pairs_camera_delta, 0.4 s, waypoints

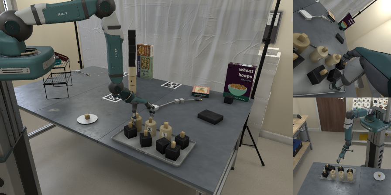R -17 104 1141, 19 94 30, 86 -30 41, 85, tips 15 -3 124, 21 97 125, 4 97 125. Base. Camera 730, 1 -92 -39

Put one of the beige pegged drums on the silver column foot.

position x=+127 y=+12 z=+63 rotation rx=-9.9 ry=-12.6 rz=+4.4 grip=+1 thumb thumb_x=+0 thumb_y=-1 thumb_z=+0 index index_x=+0 index_y=+0 index_z=+0 middle middle_x=+0 middle_y=+0 middle_z=+0 | base forward=+0 left=+0 turn_left=+0.0
